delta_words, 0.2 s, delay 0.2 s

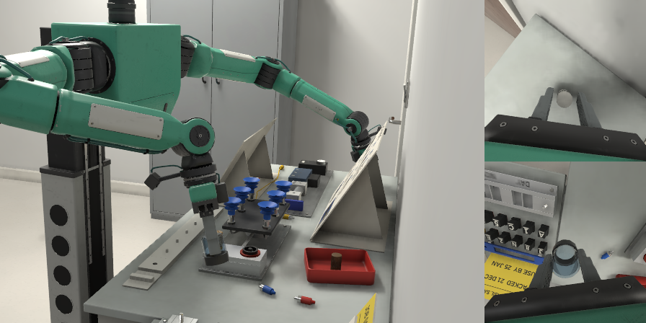R -42 425 967, 22 95 -20, -7 22 97, 42. L 477 547 1880, 36 93 8, 19 1 -98, 40. Base. Camera 575, 1 26 97, 100 -3 0

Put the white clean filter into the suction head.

R right 0 tipaway 0 close 10 L right 0 close 40 B500500500
